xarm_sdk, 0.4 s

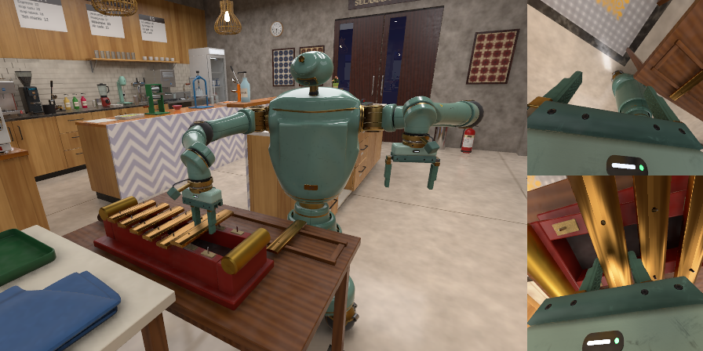R 646 -287 144, 0 0 -100, -33 -94 0, 45. L 468 299 242, -1 0 -100, 0 -100 0, 110. Base. Camera 1352 42 555, -93 -20 -32, -20 98 -3
right.set_servo_cartesian([645.7, -287.0, 144.4, 179.9, -0.1, -19.4])
right.set_gripper_position(346)
left.set_servo_cartesian([468.1, 299.1, 241.7, 179.7, 0.6, 0.0])
left.set_gripper_position(850)
base.move(0.0, 0.0, 0.0)

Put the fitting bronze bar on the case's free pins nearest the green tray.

right.set_servo_cartesian([645.2, -287.2, 125.9, 179.9, -0.1, -19.8])
right.set_gripper_position(266)
left.set_servo_cartesian([467.4, 299.4, 242.0, 179.7, 0.5, 0.0])
